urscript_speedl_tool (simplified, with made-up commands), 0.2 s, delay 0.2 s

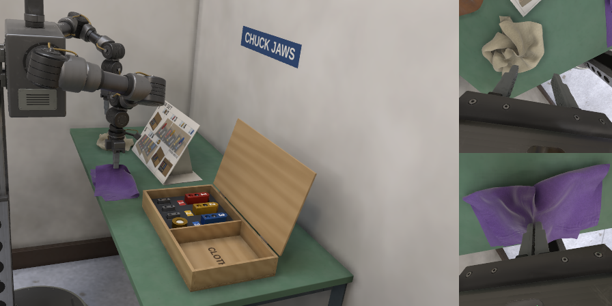R -384 795 1813, 0 100 0, 42 0 -91, 2. L -493 676 2182, 1 100 1, -35 1 -94, 60. Base. Camera 880, 4 35 93, 99 -12 0

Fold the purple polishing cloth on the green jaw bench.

right: speedl(in_tool([0.004, -0.001, -0.096, 0.00, 0.00, 0.00]), a=5)
right: rq_move(255)
left: speedl(in_tool([0.000, 0.000, 0.000, 0.00, 0.00, 0.00]), a=5)
left: rq_move(116)
set_base([0.000, 0.000, 0.00])
